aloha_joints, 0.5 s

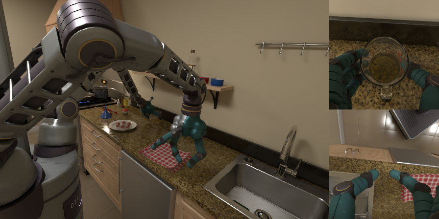R joints -6 44 30 91 -41 67 -89, 664 73 205, -1 0 -100, -79 61 1, 30, tips 0 -30 232, 37 164 207, 0 28 234, -37 164 206. L joints 62 31 -4 97 146 15 -74, 479 1006 69, 48 56 -67, 76 -65 0, 100, tips 0 67 232, 37 -58 235, 0 -62 235, -37 -55 235. Torso joints 144. Camera 541 -620 669, 2 95 -31, 100 0 7
[1.088, 0.550, -0.066, 1.692, 2.556, 0.259, -1.283, 0.50, 0.000, 0.067, 0.232, 0.037, -0.058, 0.235, 0.000, -0.062, 0.235, -0.037, -0.055, 0.235, -0.099, 0.771, 0.532, 1.588, -0.721, 1.176, -1.554, 0.15, 0.000, -0.030, 0.232, 0.037, 0.164, 0.207, 0.000, 0.028, 0.234, -0.037, 0.164, 0.206, 0.144]

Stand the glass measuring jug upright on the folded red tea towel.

[1.140, 0.433, 0.026, 1.777, 2.418, 0.221, -1.221, 0.42, 0.000, 0.040, 0.228, 0.037, -0.043, 0.233, 0.000, -0.047, 0.233, -0.037, -0.040, 0.233, -0.098, 0.770, 0.532, 1.588, -0.721, 1.176, -1.555, 0.15, 0.000, -0.031, 0.232, 0.037, 0.164, 0.206, 0.000, 0.029, 0.234, -0.037, 0.164, 0.206, 0.144]
